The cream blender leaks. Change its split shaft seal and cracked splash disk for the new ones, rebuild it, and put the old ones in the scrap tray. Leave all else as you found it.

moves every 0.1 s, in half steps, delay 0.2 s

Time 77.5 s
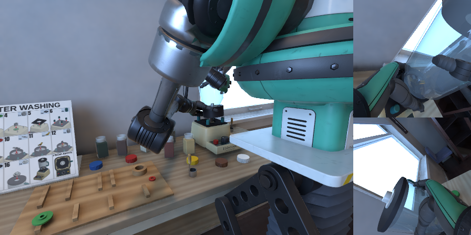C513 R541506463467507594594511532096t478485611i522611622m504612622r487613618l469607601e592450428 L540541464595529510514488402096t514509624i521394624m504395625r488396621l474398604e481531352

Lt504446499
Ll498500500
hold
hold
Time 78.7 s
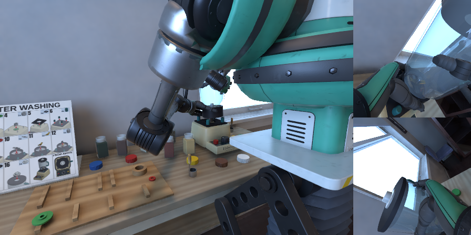C513 R541505462467501594593515533096t478485610i522611622m504612622r487613618l469607601e589448427 L539541464594533512515494401096t515510624i521395624m504397625r487398622l472399604e480531352

R502496494e492494494 L494496501504500505500
R502500494502500504500e495498497 L496500502502500504500
R501494496502500504500e498498499
Re500498500
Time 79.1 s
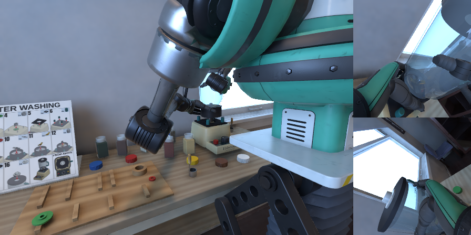C513 R541506461467497594593517533096t478485611i522611622m504612622r487613618l469607601e587448426 L538542464592536513515497401096t515510624i521395624m504397625r487398622l472401605e479531352

hold
hold
Lt502446500i499533505
R499496497499498502500
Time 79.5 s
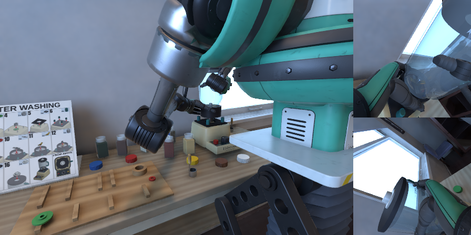C513 R542506461467495594593518533096t478486610i522611622m504612622r487613618l469607601e587448426 L537541465592537513515498401096t515510624i521395624m504397625r487398622l472401605e480530352

R501496498499494502500
R504496498500488500500
R506494499500482500500 Lr501505501
R509494501499476502500
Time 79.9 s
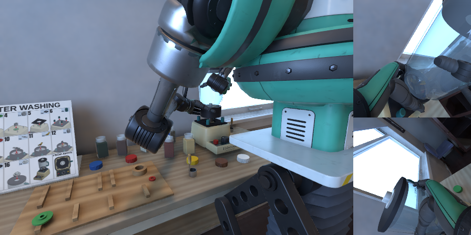C513 R542506461464496593591517537096t478485611i522611622m504612622r487613618l469607601e588447426 L537541465592537513515498401096t514511623i521395624m504398626r487399622l472401605e479530352

R509494504499470502500e549486507
R509494504501468503500e555490509
R509496504502466501500
R509494504500466500500
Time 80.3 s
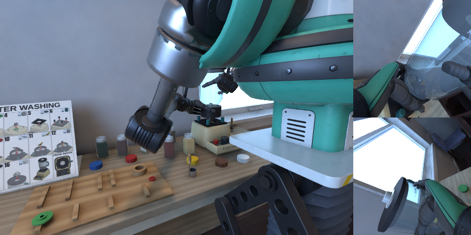C513 R543506462447496585583518553096t478486611i522611622m504612622r487613618l469607601e596444427 L537541465592536513515497401096t514511623i521395624m504398626r488399623l472401605e479531352

R507494505500468500500e556484500
R507494505499468502500e587512511
R507496507499468502500e612534517
R509494508500466500500e622542509
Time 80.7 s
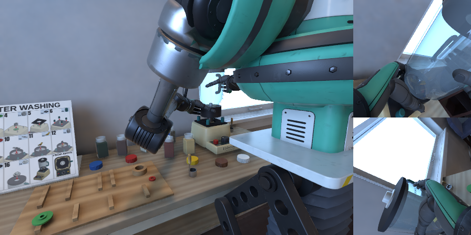C513 R543506463429496570569518571096t478486611i522611622m504612622r487613618l469607601e608442428 L537541465592536513515497401096t515511623i521395624m504398626r488399623l472401605e479531352

R510496507500466500500e620546498
R508496506502466501500e614544486
R504494505502468501500e607542479
R503496507500466500500e598540470
